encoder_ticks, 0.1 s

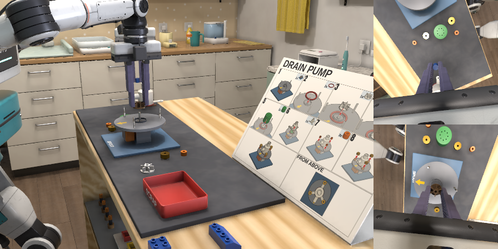R joints 110 12 -99 69 -70 93 -55, 522 -44 138, 1 0 -100, 93 36 1, 29. L joints 114 35 -99 85 -71 97 -40, 500 190 158, 0 0 -100, -100 0 0, 14. Torso joints 305. Camera 613 -1081 416, 4 95 -32, 100 -4 0
3303,2179,927,2832,1250,3105,1425,29,3347,2447,920,3016,1242,3148,1587,14,305

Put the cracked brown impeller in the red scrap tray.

3314,2199,933,2822,1254,3126,1400,25,3346,2447,920,3016,1242,3148,1588,0,305
